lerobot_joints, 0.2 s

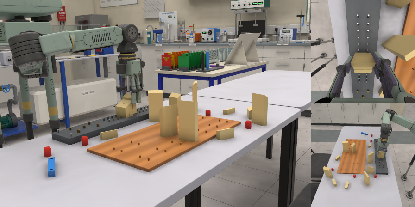R joints 37 101 -79 117 -75 95 -8, 615 162 837, 1 -1 -100, 100 -2 1, 53. Torso joints 550. Base. Camera 1468 -701 1081, -63 75 -22, 77 64 -4
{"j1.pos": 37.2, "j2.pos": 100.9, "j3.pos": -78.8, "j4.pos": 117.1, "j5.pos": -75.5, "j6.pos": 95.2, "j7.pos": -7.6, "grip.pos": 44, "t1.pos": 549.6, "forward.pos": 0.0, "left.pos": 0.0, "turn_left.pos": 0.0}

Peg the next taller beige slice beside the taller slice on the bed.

{"j1.pos": 37.2, "j2.pos": 100.6, "j3.pos": -79.3, "j4.pos": 117.3, "j5.pos": -76.0, "j6.pos": 94.8, "j7.pos": -7.6, "grip.pos": 34, "t1.pos": 549.6, "forward.pos": 0.0, "left.pos": 0.0, "turn_left.pos": 0.0}
